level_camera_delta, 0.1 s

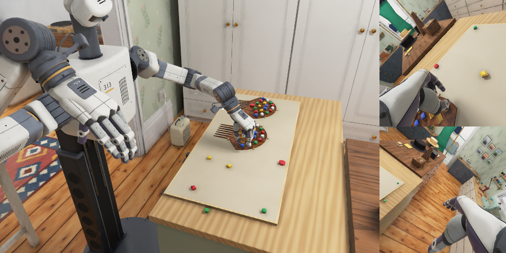R -174 317 469, 0 100 0, 93 0 -38, 96, tips 15 -12 123, 21 106 124, 4 106 125, -13 107 122, -28 104 102. L 194 698 1014, 0 100 0, -80 0 59, 10, tips 15 -29 125, 15 -65 125, 6 -43 71, -10 -41 64, -22 -39 58. Base. Camera 759, -2 52 86, 100 4 0

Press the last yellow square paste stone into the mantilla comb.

R500500500 L467500450499513500499t500500500i500501500m500500501r500500501l501500502 B500500500
